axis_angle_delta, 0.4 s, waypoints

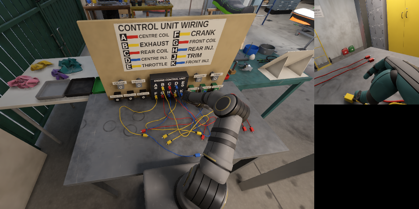R 492 -293 82, 41 -71 -57, -87 -50 0, 19, tips 12 18 104, 13 61 105, 5 37 62. Base. Head -8 49. Camera 17 147 707, 65 -9 -75, -14 -99 0

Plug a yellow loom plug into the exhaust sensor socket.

position: 2.5 -4.7 -6.8; rotation: -0.01 0.05 -1.00 1.2; thumb: 0.1 0.1 0.0; index: 0.0 -0.1 0.0; middle: 0.0 0.0 0.0
base: 0.0 0.0 0.0
